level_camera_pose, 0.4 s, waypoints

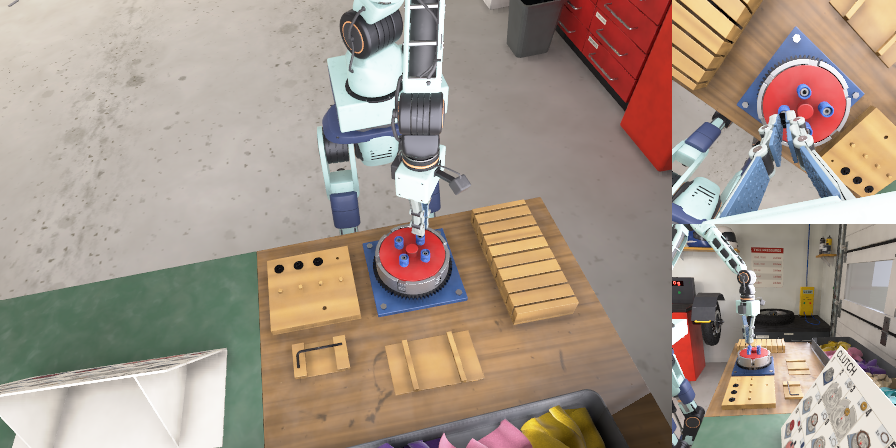R 72 766 600, 0 100 0, -45 0 -89, 8. Base. Camera 903, -10 77 62, 99 13 0
R518691400500600500455500411008 B500500500

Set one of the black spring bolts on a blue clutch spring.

R518693400501600500455500411005
